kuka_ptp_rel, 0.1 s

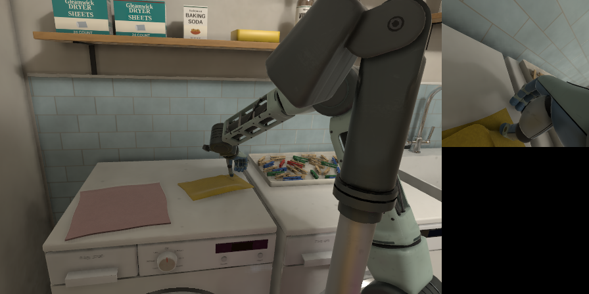R joints -24 23 9 102 -60 57 107, 872 154 868, 11 -10 -99, 76 -63 15, 30, tips 13 18 104, 17 61 105, 3 60 105, -10 61 102, -23 63 91. Camera -96 398 1294, 93 -18 -31, -18 -98 3

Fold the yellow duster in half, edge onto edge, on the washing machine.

PTP_REL {A1 -0.05, A2 -0.24, A3 -0.01, A4 -0.04, A5 -0.05, A6 0.17, A7 -0.10}
